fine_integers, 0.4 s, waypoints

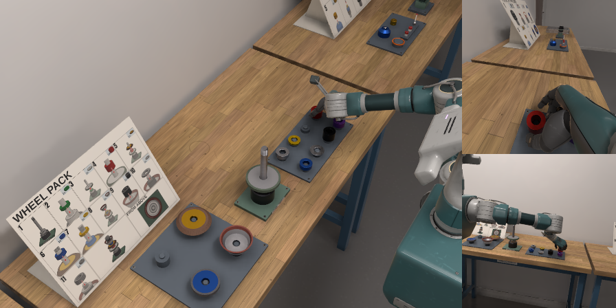R 590 -541 41, 55 -4 -83, -8 -100 0, 34, tips 15 13 125, 15 81 125, 6 43 74, -10 40 66, -21 39 60. Base. Camera 32 709 1244, 41 -55 -73, -81 -58 -2
59047,-54137,4110,29857,-1182,9007,3419,1477,1297,12456,1497,8109,12540,575,4322,7387,-961,3990,6580,-2068,3922,5960,0,0,0

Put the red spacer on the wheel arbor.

58972,-54148,3536,29859,-1189,9010,3404,1479,1439,12456,1500,7952,12541,573,4322,7377,-965,3993,6565,-2124,3872,5899,7,-3,-1
